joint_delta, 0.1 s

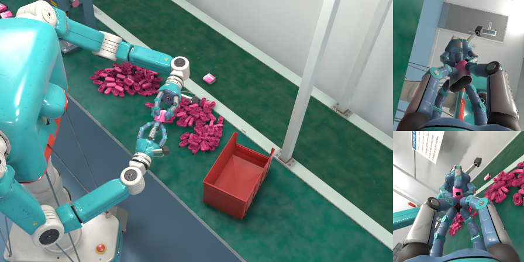R joints 15 4 -31 89 101 -38 105, 423 82 153, 28 95 11, -15 16 -98, 12, tips 0 -13 123, 12 0 122, 0 12 123, -12 0 122. L joints 32 32 -26 75 -56 84 -32, 434 126 158, -26 -96 -12, 79 -28 55, 33, tips 0 24 122, 10 0 121, 0 -23 122, -14 0 122. Torso joints 450. Camera 539 -938 1376, 1 64 -77, 100 2 3

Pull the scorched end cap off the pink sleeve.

R512473516458541463445501t500500499i501500501m500500500r499500503 L499490493508496492503485t500472483i465500468m500539471r538500466
